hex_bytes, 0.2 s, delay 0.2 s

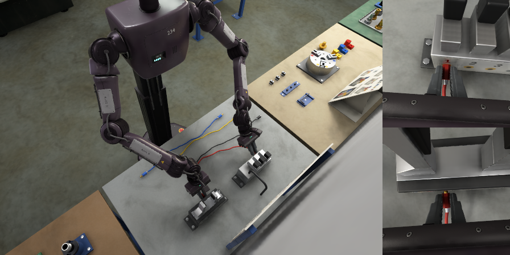R 57 1151 326, 27 92 -30, -75 1 -66, 12. L 335 1154 555, 41 77 -49, -77 0 -64, 13. Base. Camera 1209, 0 85 52, 100 0 0

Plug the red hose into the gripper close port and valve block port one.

85780A821800800800FFF7FE7FF7FB7FF807800FFF7FA8007FF
